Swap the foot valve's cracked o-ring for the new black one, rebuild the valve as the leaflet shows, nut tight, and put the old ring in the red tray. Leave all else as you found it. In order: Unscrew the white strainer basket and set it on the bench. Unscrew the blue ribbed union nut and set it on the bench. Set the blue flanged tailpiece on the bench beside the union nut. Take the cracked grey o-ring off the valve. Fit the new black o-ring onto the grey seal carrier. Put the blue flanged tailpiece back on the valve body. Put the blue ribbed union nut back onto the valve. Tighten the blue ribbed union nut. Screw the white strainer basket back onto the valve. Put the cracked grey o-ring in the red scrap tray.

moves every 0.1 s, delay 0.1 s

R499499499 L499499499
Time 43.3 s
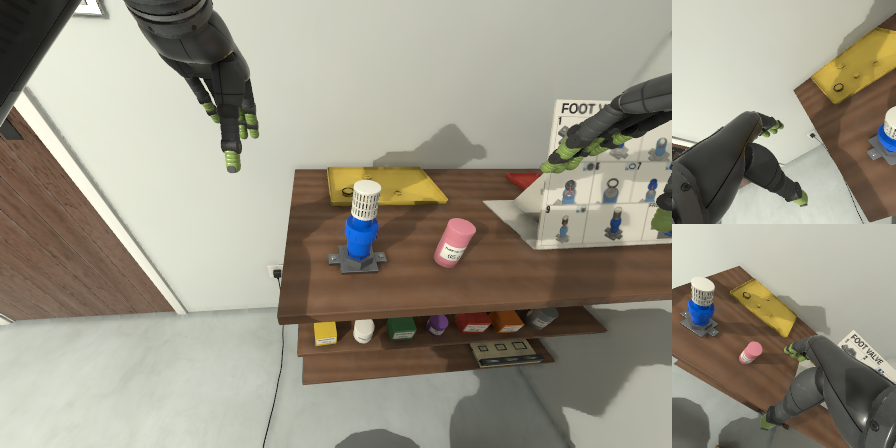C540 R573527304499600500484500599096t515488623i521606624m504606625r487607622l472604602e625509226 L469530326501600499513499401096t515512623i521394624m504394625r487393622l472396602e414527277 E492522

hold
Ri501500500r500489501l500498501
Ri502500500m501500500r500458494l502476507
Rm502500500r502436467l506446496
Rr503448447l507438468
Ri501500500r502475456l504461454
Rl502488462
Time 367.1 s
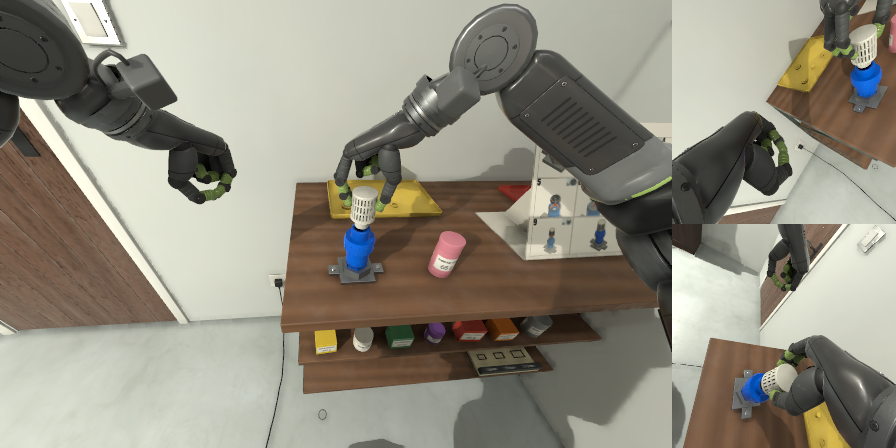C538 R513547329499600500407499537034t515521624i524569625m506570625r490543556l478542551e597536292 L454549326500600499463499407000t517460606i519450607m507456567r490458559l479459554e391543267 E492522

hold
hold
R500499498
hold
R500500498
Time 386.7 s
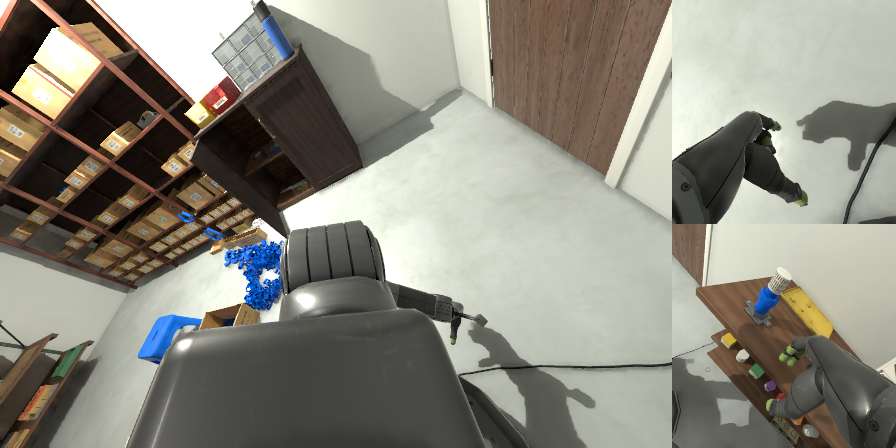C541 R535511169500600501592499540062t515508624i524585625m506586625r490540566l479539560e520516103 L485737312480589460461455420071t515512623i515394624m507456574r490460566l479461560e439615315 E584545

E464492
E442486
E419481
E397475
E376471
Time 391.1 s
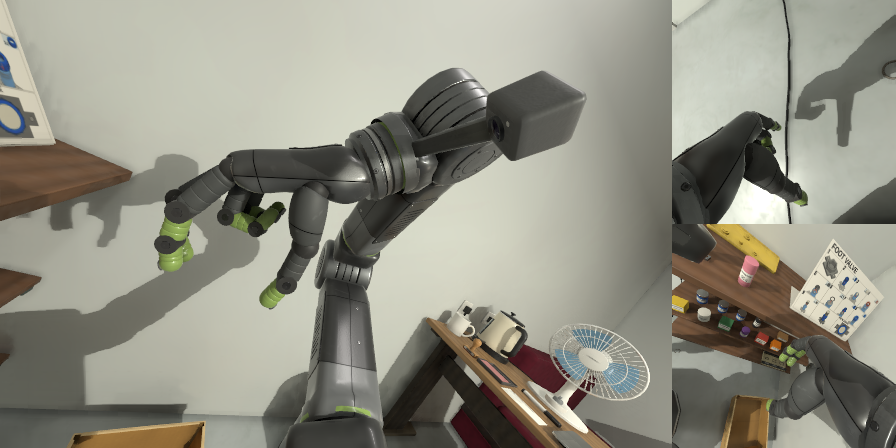C508 R490525293499600499401499484062t515508624i524585625m506586625r490540566l479539560e525530354 L503750142529589534558455568071t515512623i515394624m507456574r490460566l479461560e543629129 E416505

B500500424
B500500428
B500500432
B500500439
B500500445
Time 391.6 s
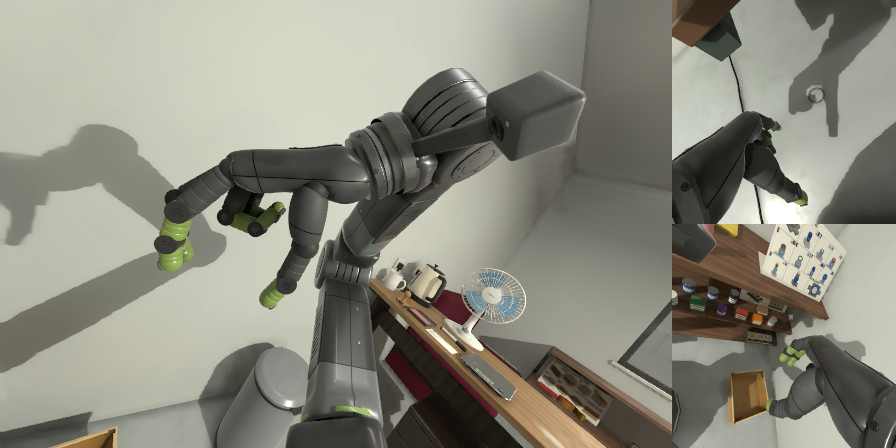C508 R490525293499600499401499484062t515508624i524585625m506586625r490540566l479539560e524530354 L503750142529589534558455568071t515512623i515394624m507456574r490460566l479461560e544629129 E416505

B500500453
B500500460
B500500469
B500500478
B500500488
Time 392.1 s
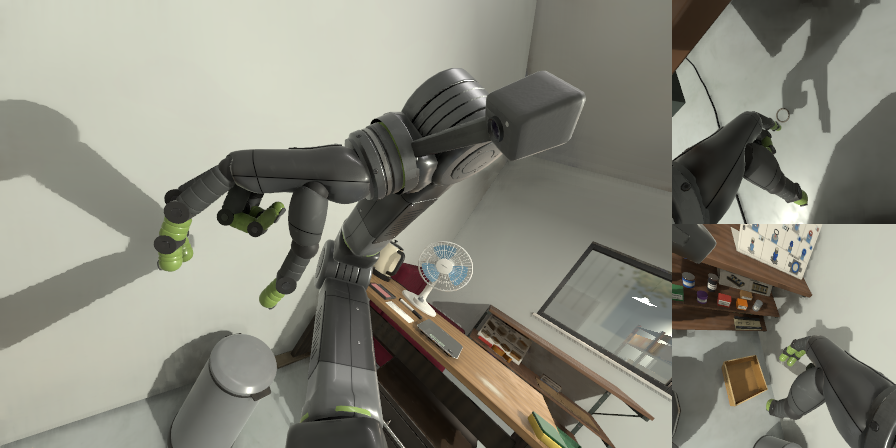C508 R490525293499600499401499484062t515508624i524585625m506586625r490540566l479539560e522530353 L503750142529589534558455568071t515512623i515394624m507456574r490460566l479461560e545629128 E416505

hold
hold
L499501499499500501500t500496501i500502500 B500500500
L497503498498500502500t500493501i500505501
L496504497497500503500i500504501
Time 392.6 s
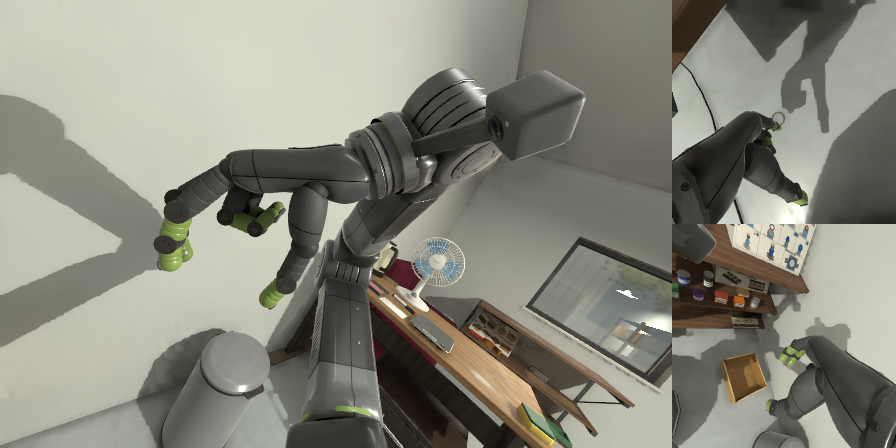C508 R490525293499600499401499484062t515508624i524585625m506586625r490540566l479539560e521530353 L502751142528590533559456568068t515510624i515396624m507456574r490460566l479461560e546629129 E416505

L495505495497500503500t500496501i500507502
L495506494497500503500t500493501i500511502m500500498r500499499l500500499
L495506493496500504500t500495500i500507500m499500500r500499500l500501500
L495506494495500504500l500501500
L494507494495500504500t500497499i500501499m500500501r500500501l500500501
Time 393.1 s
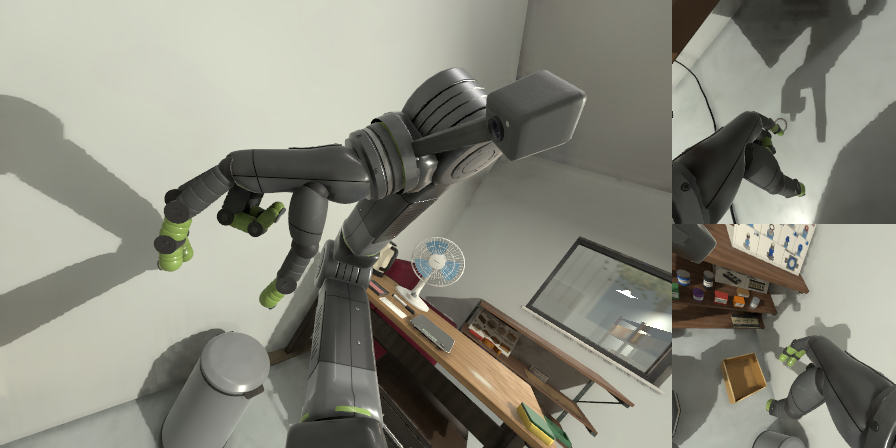C508 R490525293499600499401499484062t515508624i524585625m506586625r490540566l479539560e521530353 L500754139523593528561464571053t515500625i516408626m506457574r490459565l479461559e546632134 E416505

L493506493495500505500t499496500i499505500l500499500
L494506493495500505500t499493500i499506500
L494505492495500505500t500494500i500506500
L494505491495500504500t500493500i500507500
L493505492495500504500
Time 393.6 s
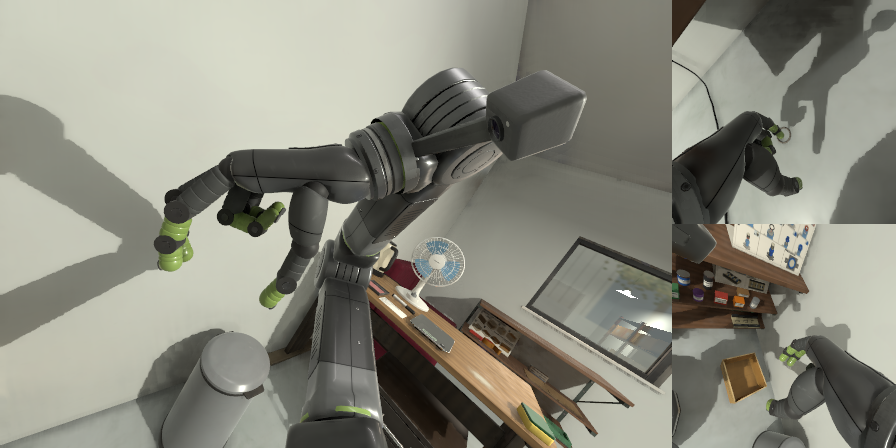C508 R490525293499600499401499484062t515508624i524585625m506586625r490540566l479539560e521530353 L496757134516597520563475573043t515493624i515414625m506456574r490459566l479461560e544635140 E416505

L493505492495500504500t500494500i500507500
L493505493496500505500t500491500i500505500
L496504493496499504500t500490500i500505500
L495503494496499504500t500491500i500505500
L495502495496500503500t500496500i500505500
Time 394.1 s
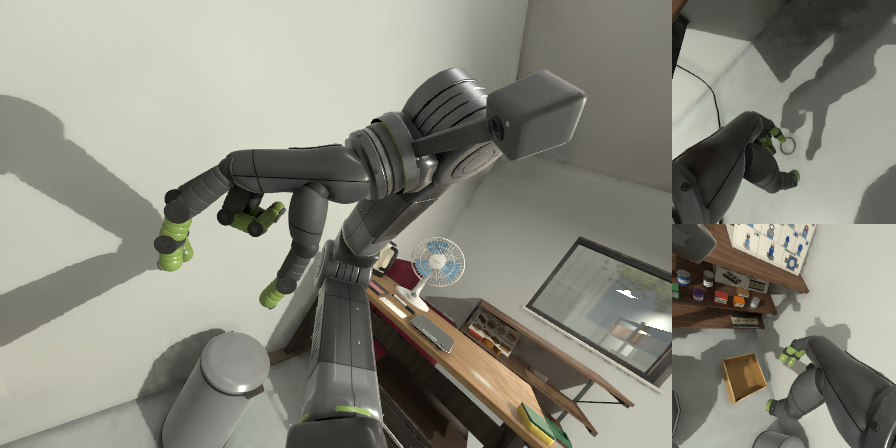C508 R490525293499600499401499484062t515508624i524585625m506586625r490540566l479539560e521530353 L493760130510599512564484575027t515482624i515423625m506456574r490459566l479461560e541638147 E416505

L495502495497500503500t500497500i500505500
L496502496497500502500t500497500i500505500
Lt500499500i500502500
Lt501494499i501506499m500500499r500500499l500500499
Lt500499500i500502500m499500500r499500500l500501500
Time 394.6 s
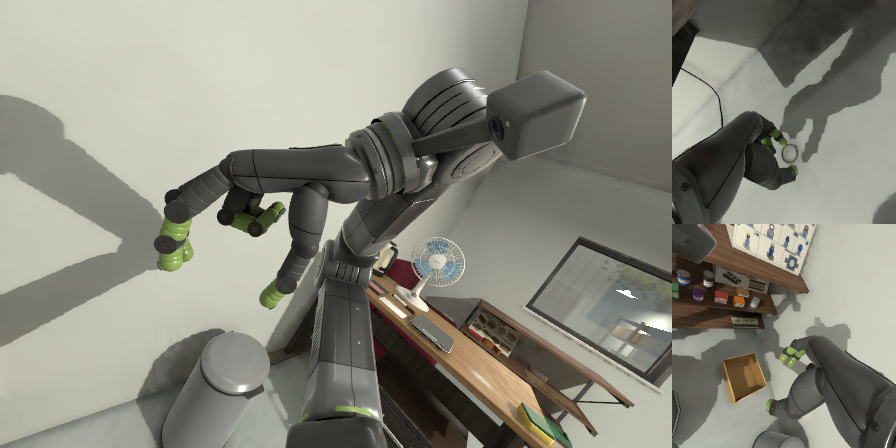C508 R490525293499600499401499484062t515508624i524585625m506586625r490540566l479539560e521530353 L491761128506599508565490576019t515477624i515429625m506456574r490459566l479461560e539639149 E416505

Lt500494499i500506499m500500499r500500499l500500499
Lt499501500i499499500m500500501r500500501l500500501
Lt500501500
Lm500500501
hold
L500500499
L500501499
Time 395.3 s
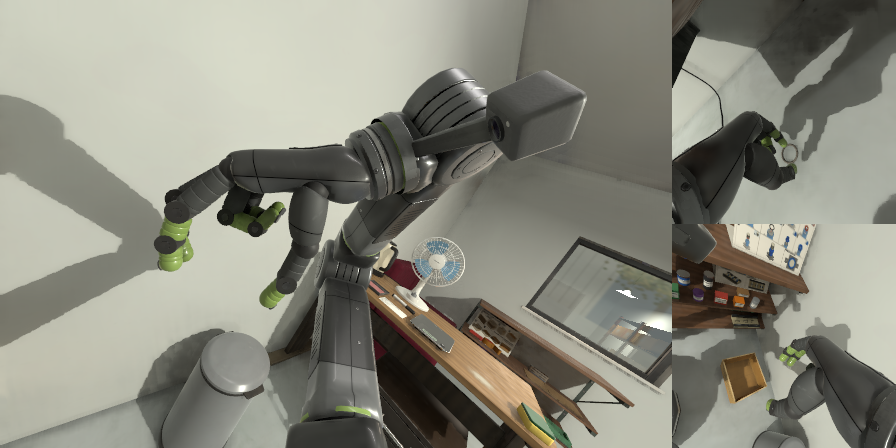C508 R490525293499600499401499484062t515508624i524585625m506586625r490540566l479539560e521530353 L491761128506600508565490576016t515475624i515431625m506457574r490459567l479461560e539639149 E416505

L501502499
L501502499500500501500
L502502499
hold
L501501499
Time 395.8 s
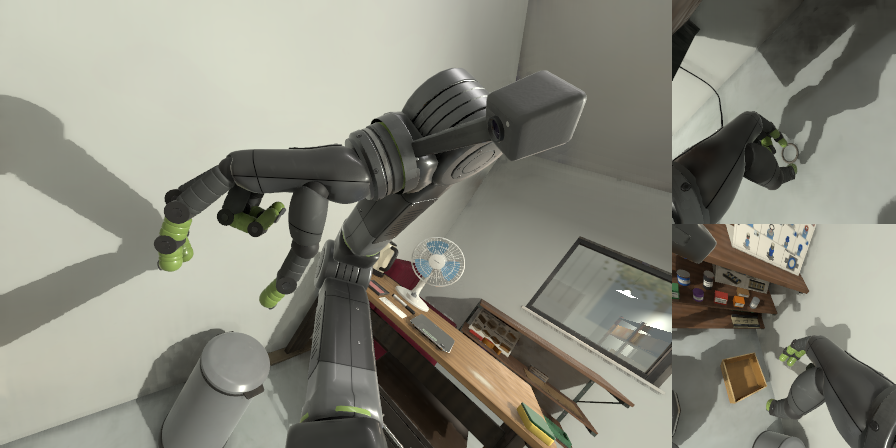C508 R490525293499600499401499484062t515508624i524585625m506586625r490540566l479539560e521530353 L491762127506600507565491575016t515475624i515431625m506457574r490459567l479461560e537639150 E416505

hold
hold
hold
hold
L500500500
hold
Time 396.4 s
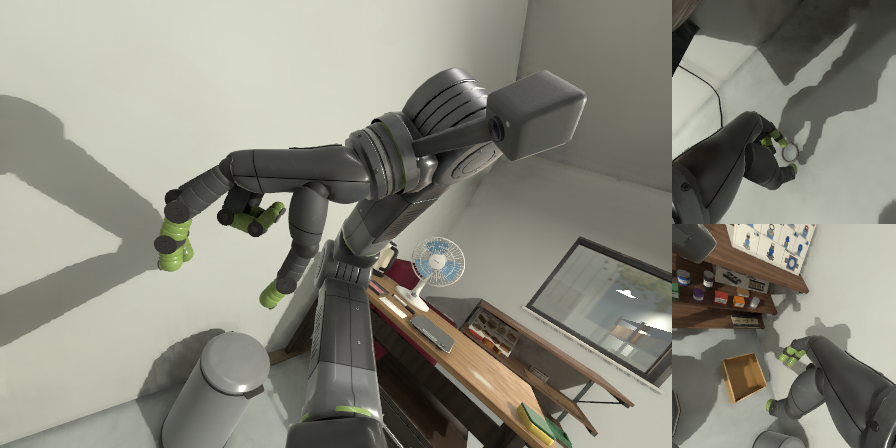C508 R490525293499600499401499484062t515508624i524585625m506586625r490540566l479539560e521530353 L491763127506600507565491576016t515475624i515431625m506457574r490459567l479461560e537640150 E416505

L500501501
L500502501
hold
L500500500
L501500500
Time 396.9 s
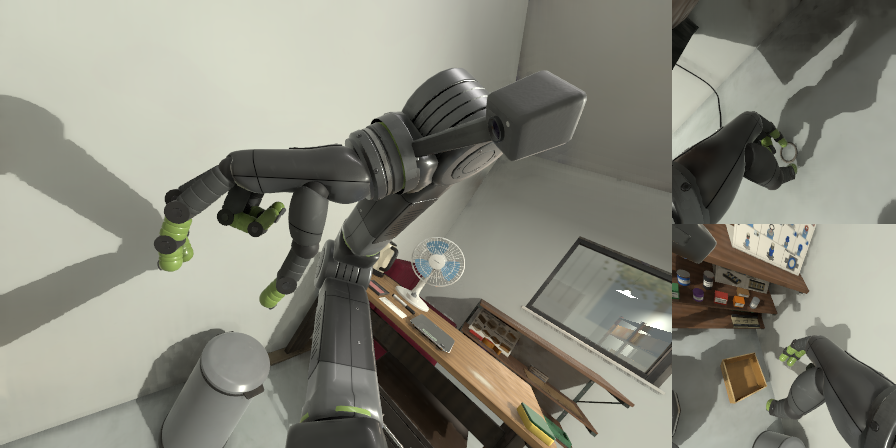C508 R490525293499600499401499484062t515508624i524585625m506586625r490540566l479539560e521530353 L491763128506600507565491576016t515475624i515431625m506457574r490459567l479461560e535640150 E416505

L501501500
L500501500
hold
L500500500
L500501500
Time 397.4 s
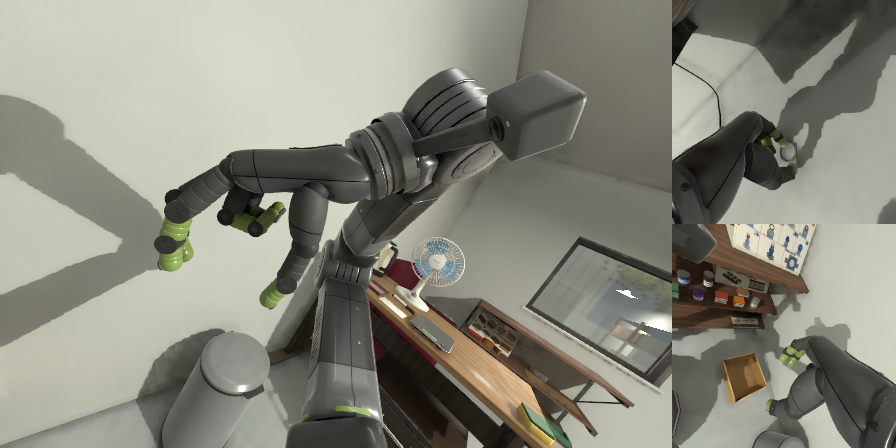C508 R490525293499600499401499484062t515508624i524585625m506586625r490540566l479539560e521530353 L491764128506600507565491576016t515475624i515431625m506457574r490459567l479461560e534640150 E416505

hold
L500501499i500500501
Li500499501
L500499500
hold
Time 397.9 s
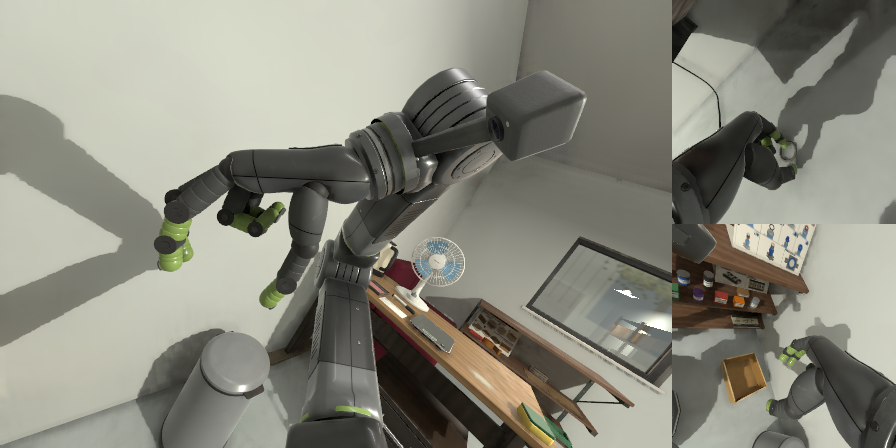C508 R490525293499600499401499484062t515508624i524585625m506586625r490540566l479539560e521530353 L491764127506600507565491576016t515475624i515431626m506457574r490459567l479461560e534640150 E416505

hold
hold
L500500500
hold
hold
hold
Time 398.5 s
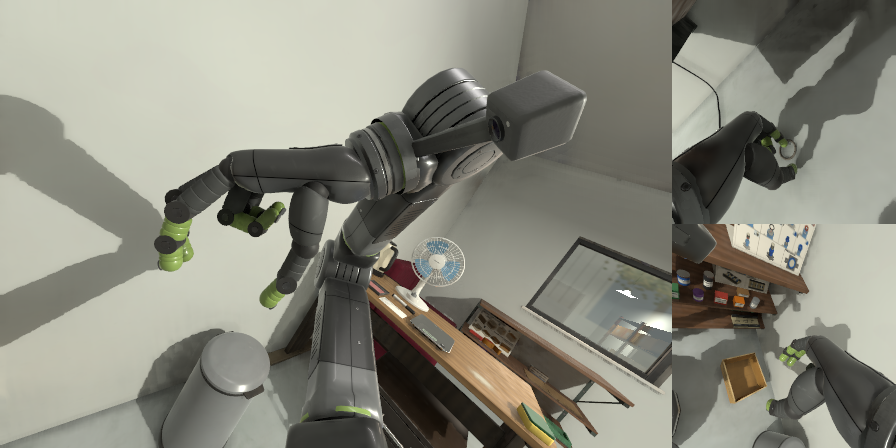C508 R490525293499600499401499484062t515508624i524585625m506586625r490540566l479539560e521530353 L491764127506600507565491576016t515475624i515431626m506457574r490459567l479461560e533640150 E416505

L499500500
hold
hold
L500500500
hold
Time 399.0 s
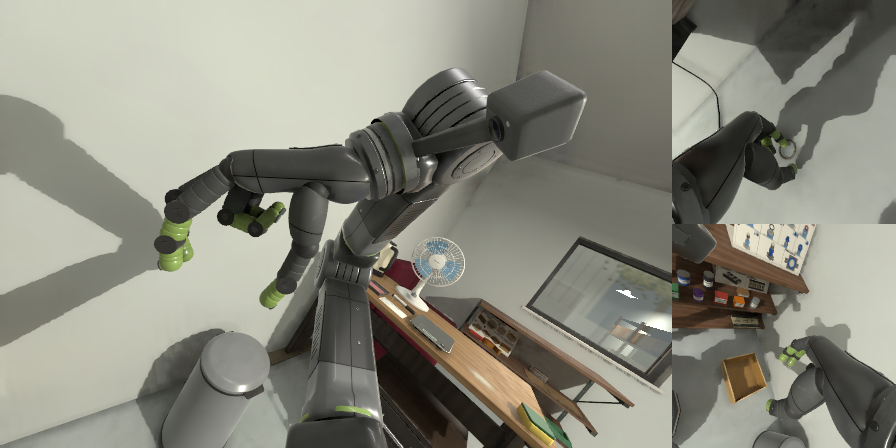C508 R490525293499600499401499484062t515508624i524585625m506586625r490540566l479539560e521530353 L491765127506600507565491576016t515475624i515431626m506457574r490459567l479461560e533640150 E416505

hold
hold
L500501499
L500500499
hold
L500500500i499498500
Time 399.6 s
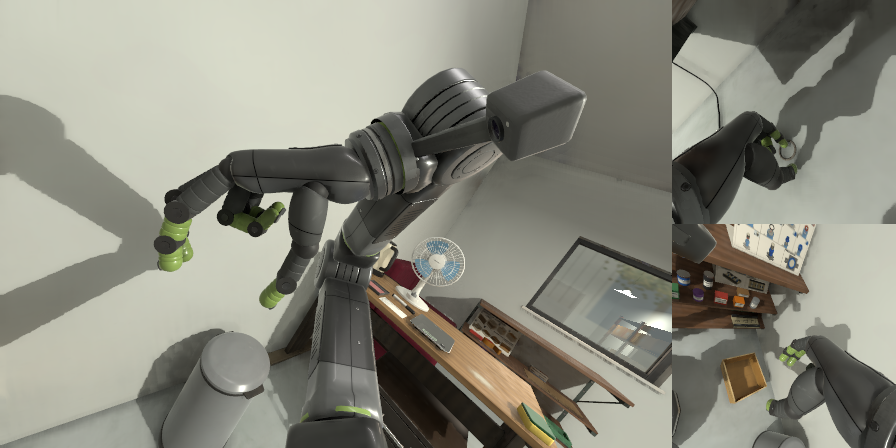C508 R490525293499600499401499484062t515508624i524585625m506586625r490540566l479539560e521530353 L491765127506600507565491575016t515475624i515432625m506457574r490459567l479461560e532640150 E416505

L500500499
L499500499
Li499497500
hold
hold
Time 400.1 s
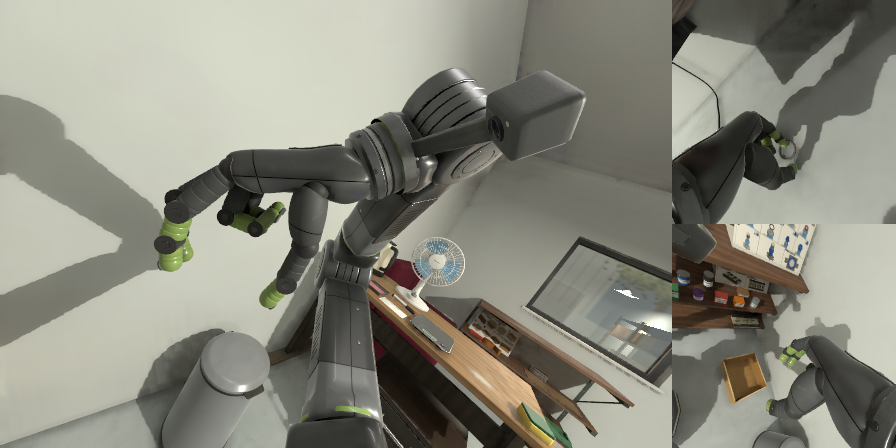C508 R490525293499600499401499484062t515508624i524585625m506586625r490540566l479539560e521530353 L491765127506600507565491575016t515475624i515432625m506457574r490459567l479461560e532640150 E416505

L499499499
L499500499i500496500
L500500499i500496501
Li500495501
hold
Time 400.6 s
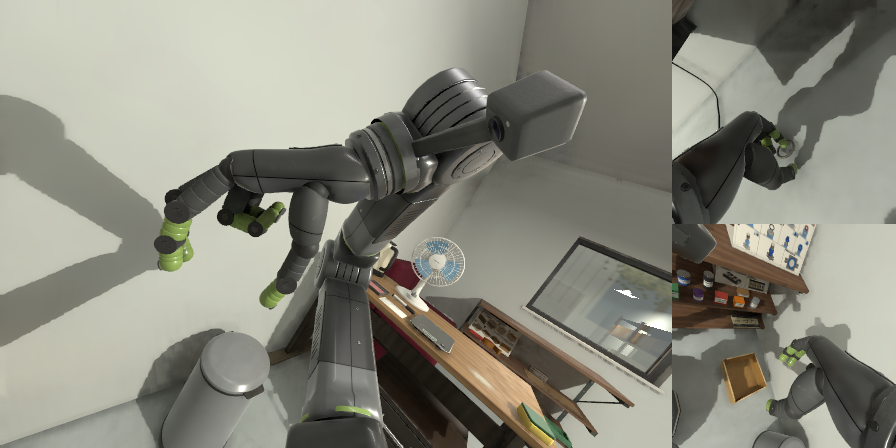C508 R490525293499600499401499484062t515508624i524585625m506586625r490540566l479539560e521530353 L490765127506600507565491575016t515475624i515432625m506457575r490459567l479461560e532640150 E416505

Li499495501
hold
Li499498501
hold
hold
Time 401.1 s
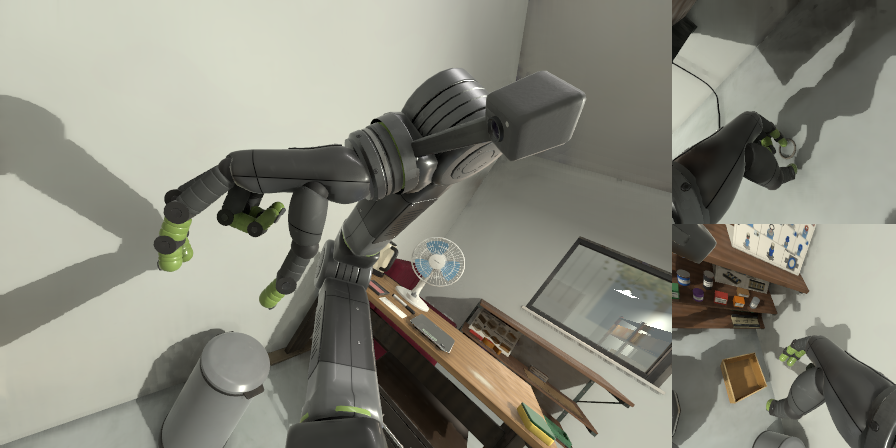C508 R490525293499600499401499484062t515508624i524585625m506586625r490540566l479539560e521530353 L490765127505600507565491575017t515475624i515430625m506457574r490459567l479461560e532640150 E416505

L500501500t500499500i500501500r500500499
Lt501495499i501506498m500500499l500500499
Lt501490498i502511497m500500497r500500497l500500497
L500500501t501487497i502514496r500500497l501500497
Lm500500497r500500497
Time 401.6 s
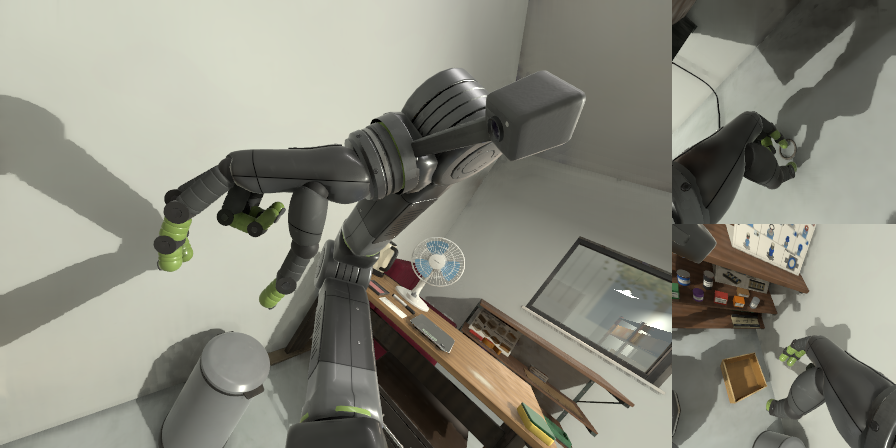C508 R490525293499600499401499484062t515508624i524585625m506586625r490540566l479539560e521530353 L491765126506600507565491576006t516469623i516438623m506457572r490459565l479461558e531640150 E416505

Lt499507502i498492503m500500502r500500502l500500502
Lr500500502l500500502
hold
Lr500500501l500500501
Li499495500
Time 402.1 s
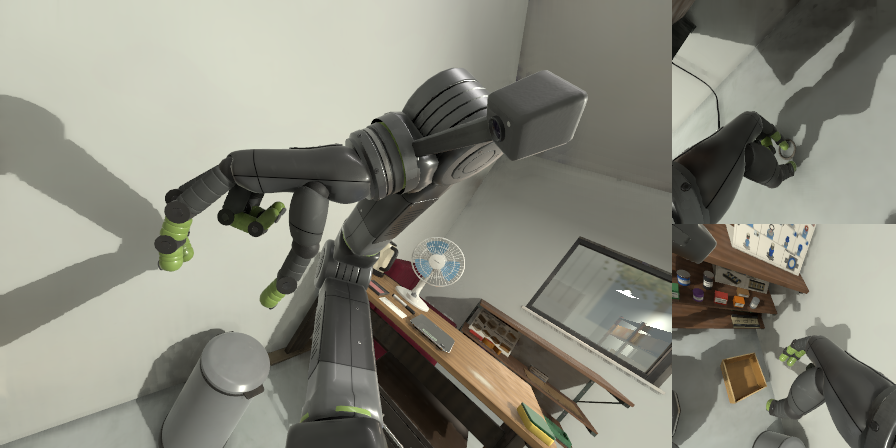C508 R490525293499600499401499484062t515508624i524585625m506586625r490540566l479539560e521530353 L490765127506600507565491575011t515473624i515436625m506457574r490460565l479461559e531640150 E416505

Li499494500
Lt500502500i499492500
hold
Li500494501
Li500495501
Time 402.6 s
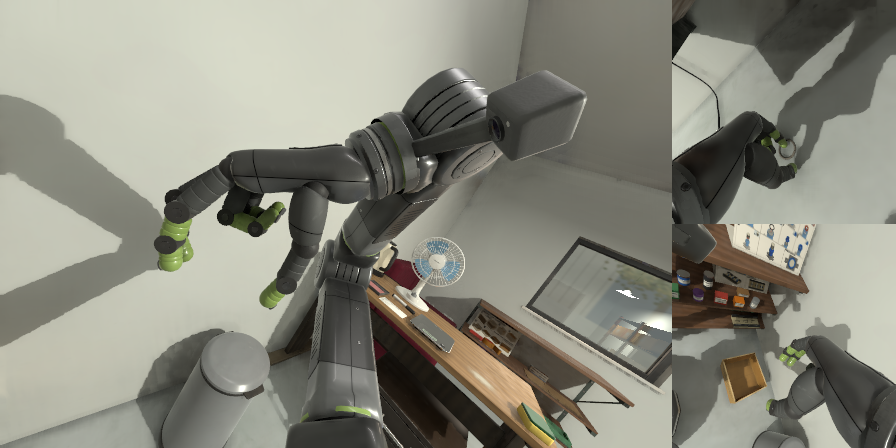C508 R490525293499600499401499484062t515508624i524585625m506586625r490540566l479539560e521530353 L490765127506600507565491576016t515475624i515431625m506457574r490460566l479461560e531640150 E416505

L500500500
hold
hold
L499499499i499495501
hold
L499500499
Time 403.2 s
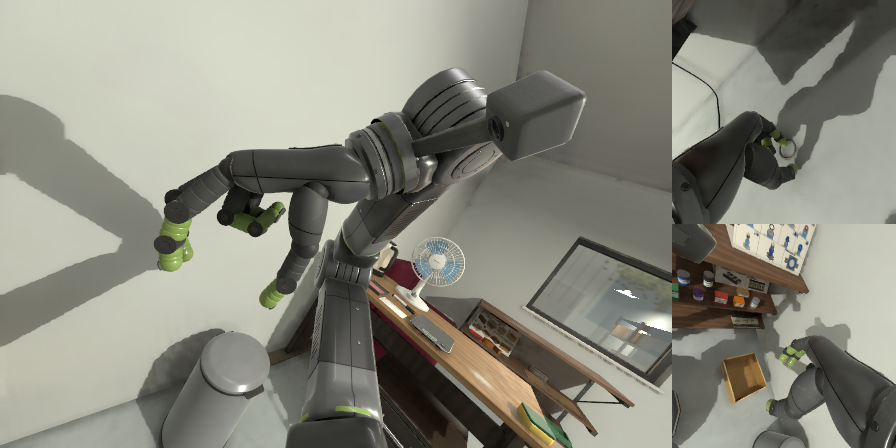C508 R490525293499600499401499484062t515508624i524585625m506586625r490540566l479539560e521530353 L490765126506600507565491576017t515476624i515430625m506457574r490460566l479461560e532640150 E416505

L499500499i499497501
Li499497501
L499500499i499497501
L499500499
L499499499
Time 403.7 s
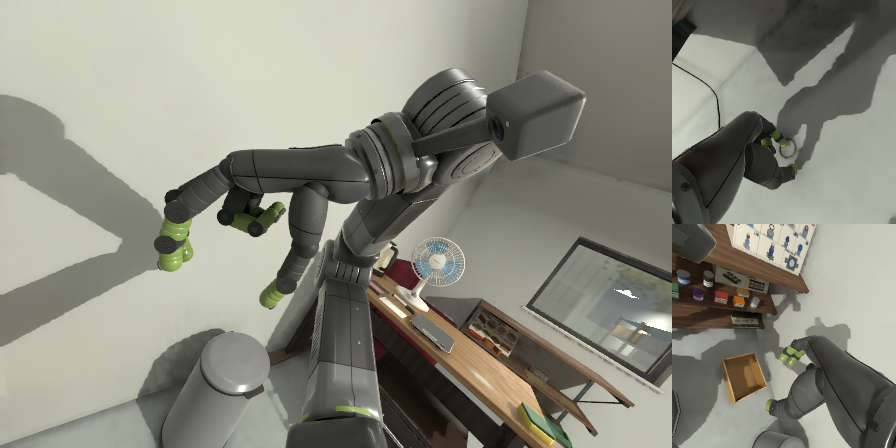C508 R490525293499600499401499484062t515508624i524585625m506586625r490540566l479539560e521530353 L490765126506600507565491576016t515476624i515431626m506457574r490460566l479461560e531640150 E416505

L499499499
L499500499
L499500499i500498500
L499500499
L499499499i500497500
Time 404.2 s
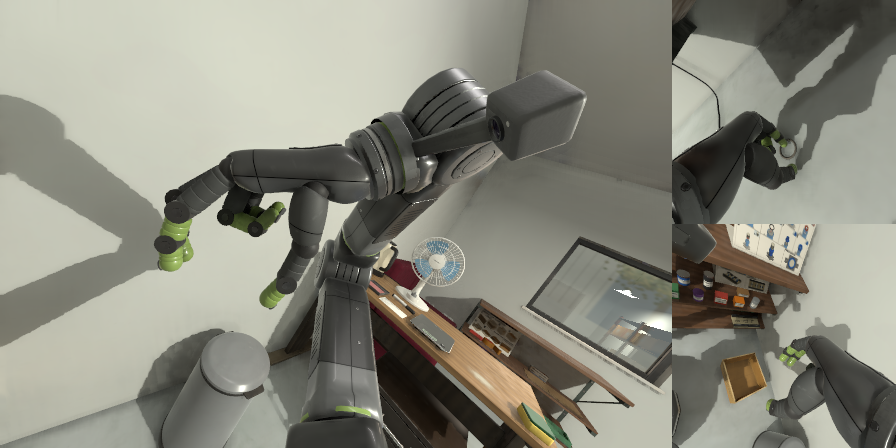C508 R490525293499600499401499484062t515508624i524585625m506586625r490540566l479539560e521530353 L489764125506600507565491576017t515476624i515430626m506457574r490460566l479461560e531640149 E416505

L499499499
L499500499i500498499
L499500499i500502499
L499500499
Li500502500
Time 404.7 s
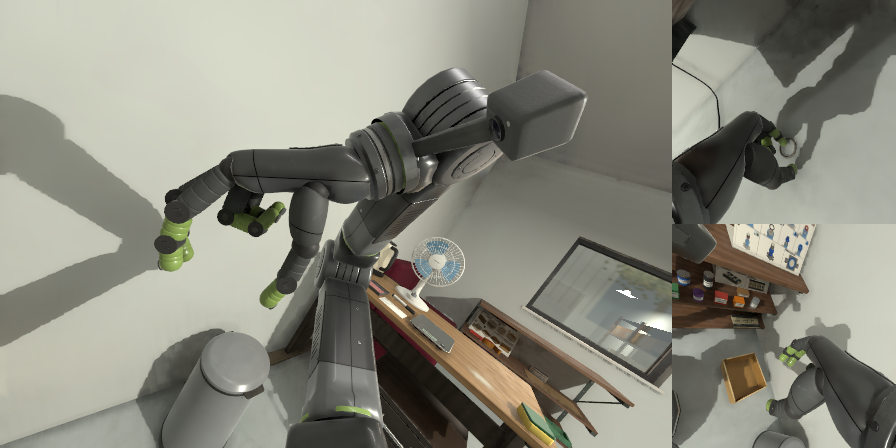C508 R490525293499600499401499484062t515508624i524585625m506586625r490540566l479539560e521530353 L489765125506600507565491576018t515476624i515429625m506457574r490460566l479461560e530640149 E416505

L500500500
hold
hold
Li500501500
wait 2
L501500501i500502501
L502500502
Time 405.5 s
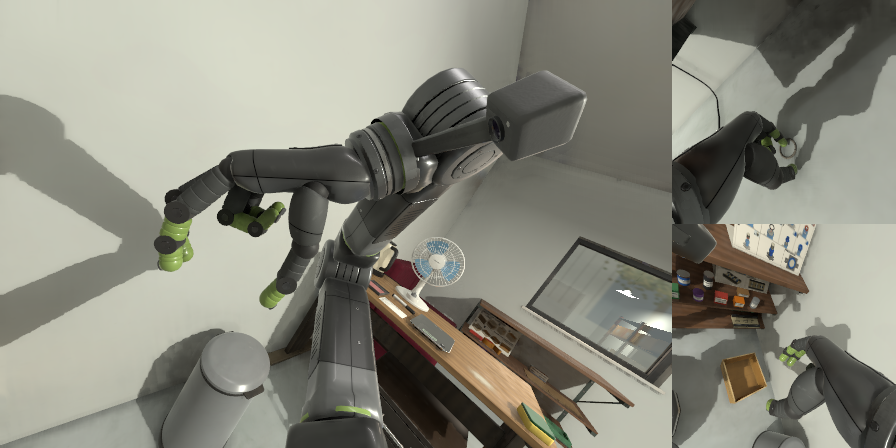C508 R490525293499600499401499484062t515508624i524585625m506586625r490540566l479539560e521530353 L489765125506600507565491576017t515476624i515430625m506457574r490460566l479461560e530640149 E416505

L503500503501500499500
L504500504
L505500505502500499500i500503499
L506500506
L505500506501500499500
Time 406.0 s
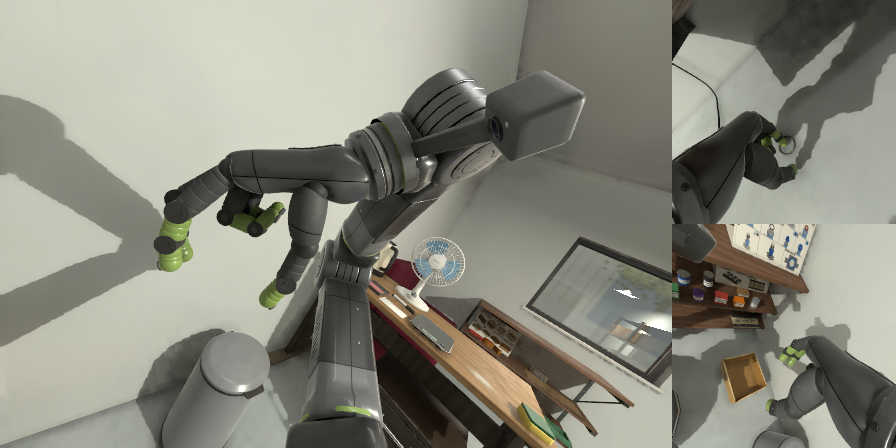C508 R490525293499600499401499484062t515508624i524585625m506586625r490540566l479539560e521530353 L490764127506599509565489575016t515476624i515431626m506457574r490460566l479461560e533640150 E416505

L504499505501500499500
L504499505501500499500
L505499505501500499500
L505500505501500499500i500499500
L505500506502500499500
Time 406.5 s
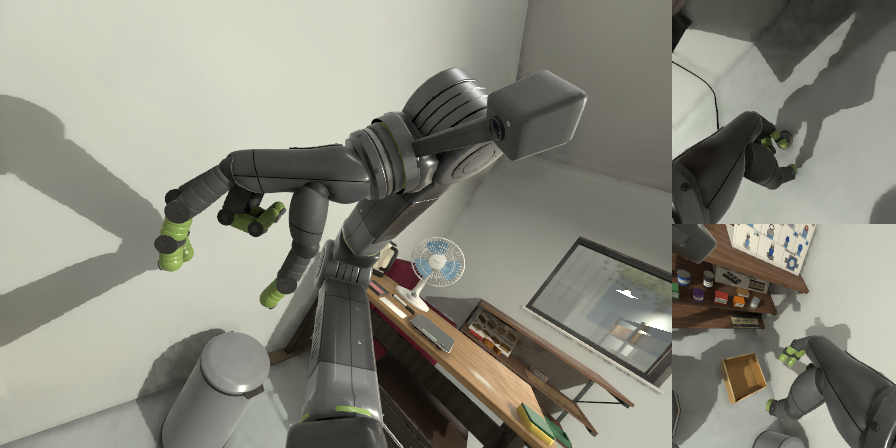C508 R490525293499600499401499484062t515508624i524585625m506586625r490540566l479539560e521530353 L493764129508599510565487575016t515476624i515432625m506457574r490460566l479461560e535640151 E416505

L505500506502500499500
L506500507
L506500507501500499500
L507500507502500498500
L506500507
